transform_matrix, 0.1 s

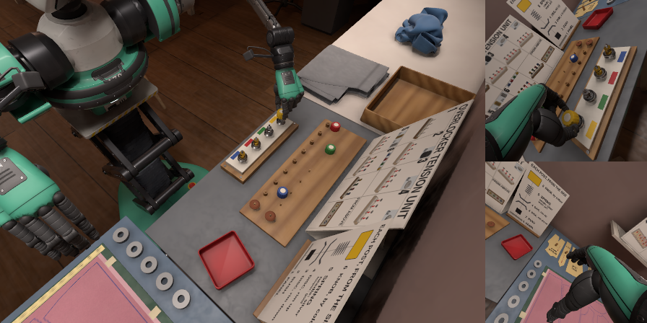R 451 -281 1122, 0 0 -100, 100 0 0, 96, tips 15 -12 123, 21 106 124, 4 106 125, -13 107 122, -28 104 102. L 459 330 892, 1 0 -100, -82 57 -1, 17, tips 20 -25 124, 15 -68 126, 6 -45 63, -10 -43 56, -22 -42 51. Base. Camera 793 -237 1525, -39 43 -81, 76 65 -3
right matrix: 0.000 1.000 0.000 0.451 1.000 0.000 0.000 -0.281 0.000 0.000 -1.000 1.122; gripper: 0.096; thumb: 0.015 -0.012 0.123; index: 0.021 0.106 0.124; middle: 0.004 0.106 0.125; ring: -0.013 0.107 0.122; little: -0.028 0.104 0.102
left matrix: -0.570 -0.822 0.010 0.459 -0.822 0.570 0.005 0.330 -0.010 -0.006 -1.000 0.892; gripper: 0.017; thumb: 0.020 -0.025 0.124; index: 0.015 -0.068 0.126; middle: 0.006 -0.045 0.063; ring: -0.010 -0.043 0.056; little: -0.022 -0.042 0.051
base: 0.000 0.000 0.000

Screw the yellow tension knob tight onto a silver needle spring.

right matrix: 0.000 1.000 0.000 0.452 1.000 0.000 0.000 -0.281 0.000 0.000 -1.000 1.122
left matrix: -0.570 -0.822 0.010 0.459 -0.822 0.570 0.005 0.330 -0.010 -0.006 -1.000 0.896; gripper: 0.019; thumb: 0.019 -0.024 0.124; index: 0.015 -0.070 0.126; middle: 0.006 -0.045 0.062; ring: -0.010 -0.043 0.055; little: -0.021 -0.041 0.051
